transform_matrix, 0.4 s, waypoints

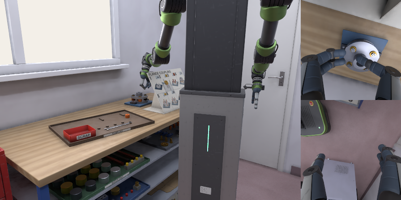R 599 -220 45, 0 0 -100, 100 0 0, 126, tips 0 -75 146, 12 74 147, -12 74 147. L 540 561 119, 12 0 -99, -98 17 -12, 22, tips 0 20 130, 12 -19 131, -12 -19 130. Base. Camera -1065 -90 436, 91 35 -23, 36 -93 -1
right matrix: 0.000 1.000 -0.001 0.599 1.000 0.000 -0.001 -0.220 -0.001 -0.001 -1.000 0.045; gripper: 0.126; thumb: 0.000 -0.075 0.146; index: 0.012 0.074 0.147; middle: -0.012 0.074 0.147
left matrix: -0.165 -0.978 0.125 0.540 -0.986 0.166 -0.003 0.561 -0.018 -0.124 -0.992 0.119; gripper: 0.022; thumb: 0.000 0.020 0.130; index: 0.012 -0.019 0.131; middle: -0.012 -0.019 0.130
base: 0.000 0.000 0.000

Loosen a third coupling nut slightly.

right matrix: 0.000 1.000 -0.001 0.600 1.000 0.000 -0.001 -0.220 -0.001 -0.001 -1.000 0.045
left matrix: -0.190 -0.980 0.060 0.536 -0.982 0.190 0.002 0.563 -0.013 -0.059 -0.998 0.074
